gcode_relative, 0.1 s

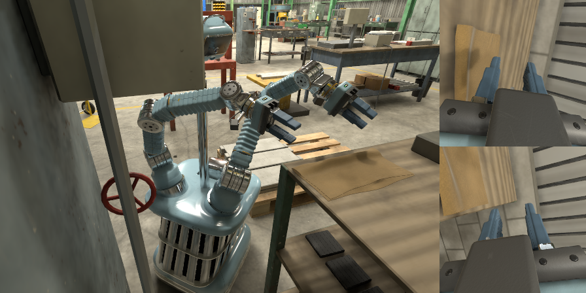R 234 437 1024, 33 92 -23, 18 18 97, 36. L 46 615 1023, 25 86 -45, 35 35 87, 36. Camera 860 537 1311, -78 -39 -48, -45 89 -1

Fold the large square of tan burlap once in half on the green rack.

T1 G91 G1 X-7.1 Y-13.1 Z1.6
T2 G91 G1 X-7.3 Y-13.6 Z1.9
